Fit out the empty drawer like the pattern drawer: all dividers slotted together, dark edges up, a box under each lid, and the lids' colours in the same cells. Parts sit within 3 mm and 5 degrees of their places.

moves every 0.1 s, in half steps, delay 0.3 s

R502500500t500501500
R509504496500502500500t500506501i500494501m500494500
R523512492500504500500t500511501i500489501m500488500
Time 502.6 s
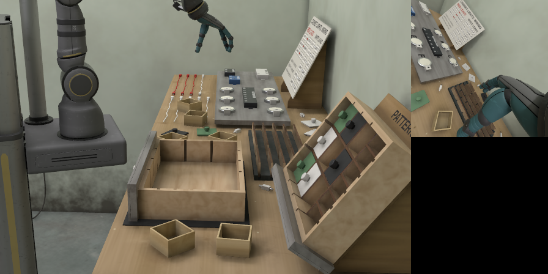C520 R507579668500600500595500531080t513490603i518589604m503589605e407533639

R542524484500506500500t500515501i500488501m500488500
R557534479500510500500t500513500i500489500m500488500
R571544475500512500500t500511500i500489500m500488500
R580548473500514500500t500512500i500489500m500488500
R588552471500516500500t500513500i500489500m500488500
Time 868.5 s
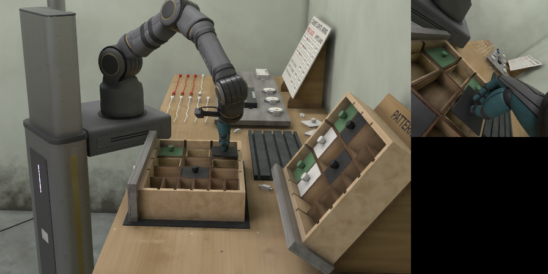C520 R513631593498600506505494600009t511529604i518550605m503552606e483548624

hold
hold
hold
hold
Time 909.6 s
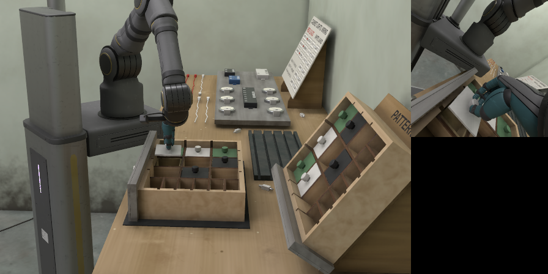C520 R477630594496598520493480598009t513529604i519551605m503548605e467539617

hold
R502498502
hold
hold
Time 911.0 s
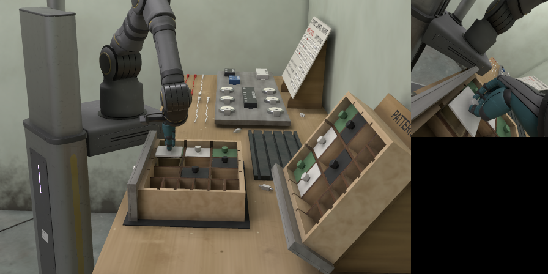C520 R477631595499598517491483598008t514528604i518551605m503548605e465538617

R502514502e495506491
R500514502
R500514500
R500512500
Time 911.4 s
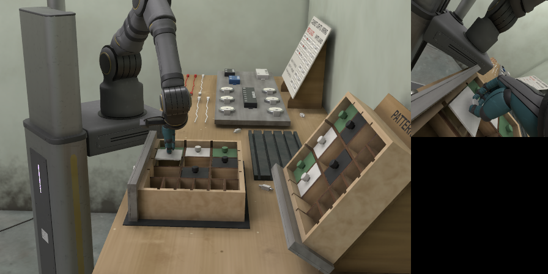C520 R477633595499598517491483598008t513528604i518551605m503548605e466539616

R502510502
R502506502
hold
hold
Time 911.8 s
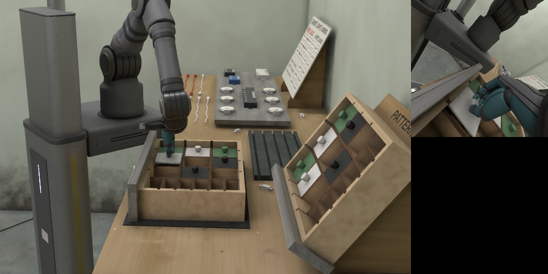C520 R477636595499598517491483598008t513528604i518551605m503548605e465540615

Rt501517494
hold
hold
R500500502500500498500
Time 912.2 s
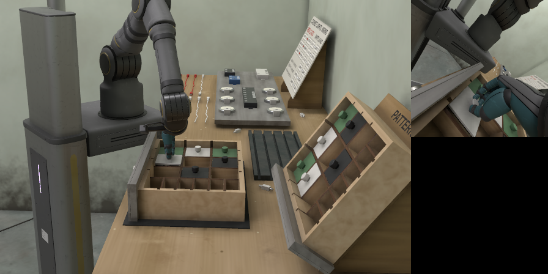C520 R477637595499598517491483598008t513528604i518551605m503548605e465541614

R500502500
R498502500e491500492
R498502500
Re485500492
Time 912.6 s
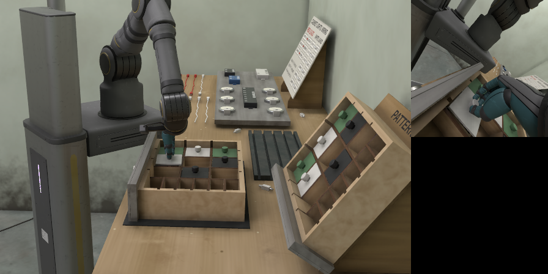C520 R477637595499598517491483598009t512528604i518551605m503548605e465541614

R500502502
R502502500e487500492
R502504500
R502504500e487502490
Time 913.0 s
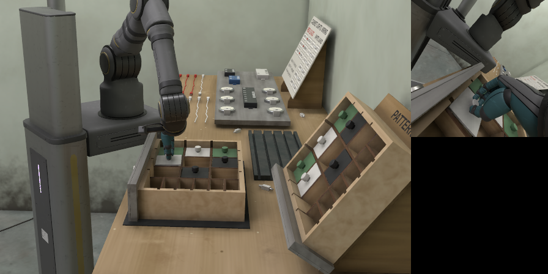C520 R477637594500598518491482598009t512528604i518551605m503548605e464541613

R500504502
R500504502
hold
R502500500
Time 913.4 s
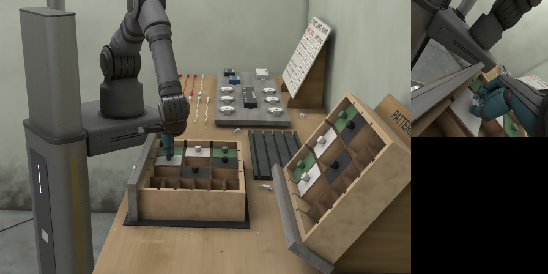C520 R477638594500598518491483598009t512528604i518551605m503548605e462541612

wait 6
R500500502500502500500
R498498502500504500500
hold
R498500502500504502500
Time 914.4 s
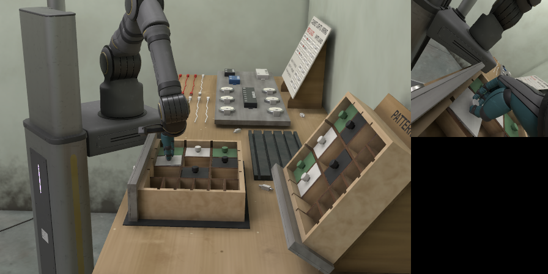C520 R477638594500598517491483598009t512528604i518551605m503548605e461541612

R500500502
Rt503518493i498486494m501496498
R502500502501500504500
R502502502501500506500
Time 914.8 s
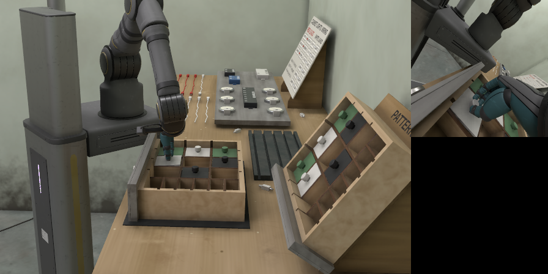C520 R476638594500598517494483598009t512528604i518551605m503548605e461540612

R504502501501500508500
R504502503499500508500i500487495
R504502501499500508500
R504502501499500506500
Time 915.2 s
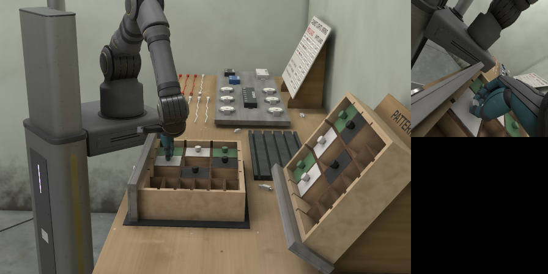C520 R476638594498598518494482598009t512528604i516551605m504549605e461541612

R502502500
R502502502500500502500
hold
hold
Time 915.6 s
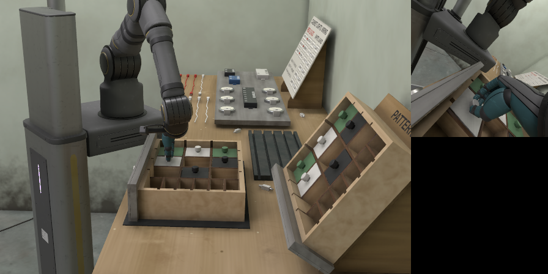C520 R476638594493598517495482598009t512528604i517551605m504549605e462542611

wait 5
Rt502510497i500492497m500497499
Rt500501500i500499500m500499500
Rt500499500i500501500m500501500
Rt500499500i500501500m500502500
Rt500498500i500502500m500503500
Rt500498500i500502500m500503500
Rt500495500i500505500m500507500
Ri500504500
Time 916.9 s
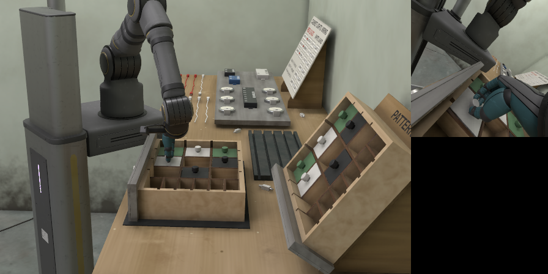C520 R476639595493598517495482598013t512526604i517553605m504550605e463542611

R502500500t501497500i500502500
hold
hold
R502498502
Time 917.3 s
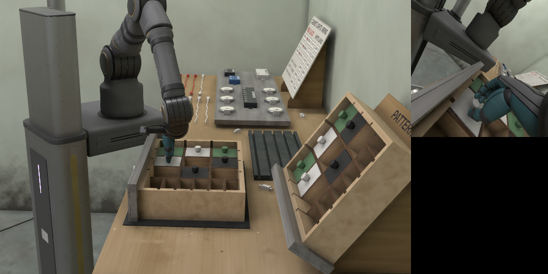C520 R476639595493598517495482598023t512521604i517558605m504557605e463542611

R502492502
R502484502
R500476502
R500470502
R500472502
R502478502
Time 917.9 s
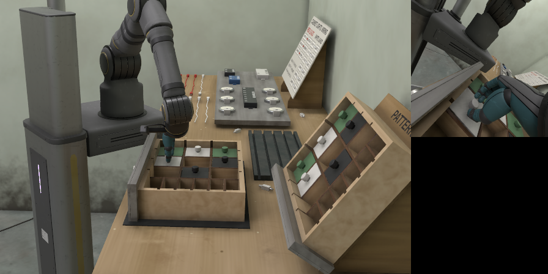C520 R476638594493598517495482598024t513521604i517558605m504558605e463541612

hold
R502494502
hold
hold
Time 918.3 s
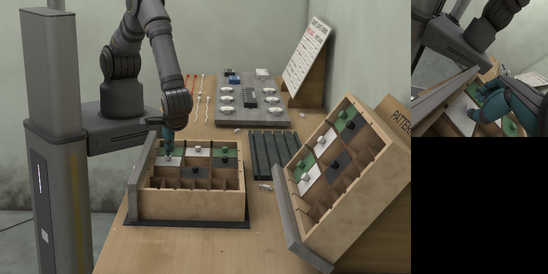C520 R476633595493598517495482598024t513521604i517558605m504558605e461539614

hold
R502482500t500495500i501505500m500505500
R502464500t500489500i501511500m500511500
R502440502t500484500i500516500m500515500
R505428509500502502500t500482500i500518500m500517500
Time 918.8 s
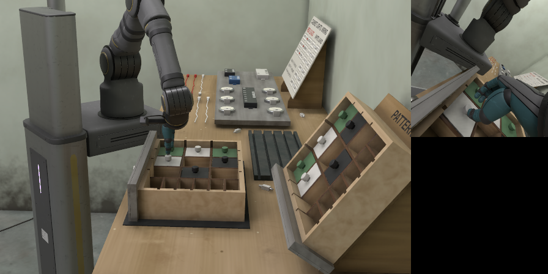C520 R476633595493598517495482598024t513521604i517558605m504558605e461539614

R516422529498508502500t500481500i500518500m500518500
R528428553498514502500t500483499i500516499m500517500
R540448577496520499500
R546468591496524499500
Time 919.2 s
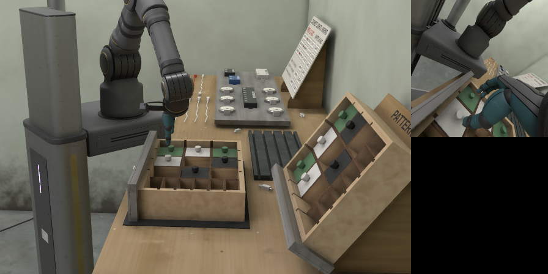C520 R477623595493598517496483598060t513504605i518576606m504575606e459535618

R549484597496526499500
R551490599496526501500
R551492599496528501500
R551492599496528501500
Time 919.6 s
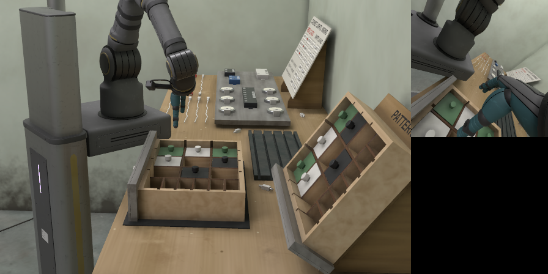C520 R483614608494599515507486599080t513490603i518587605m504589606e455528628

R551490599496528499500
R551490599496526499500
R551492599496528499500
R553492600496528499500
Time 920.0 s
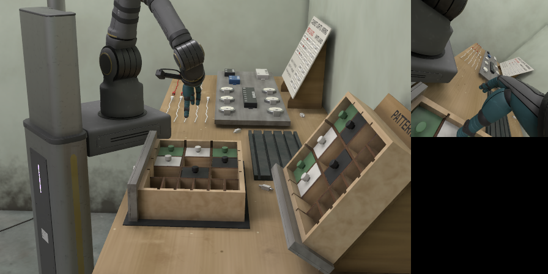C520 R492613624496599513523489597080t513490603i518587605m504589606e450523639

R553492600496528499500
R553492600494526499500
R553492600494528499500
R553492600494528499500
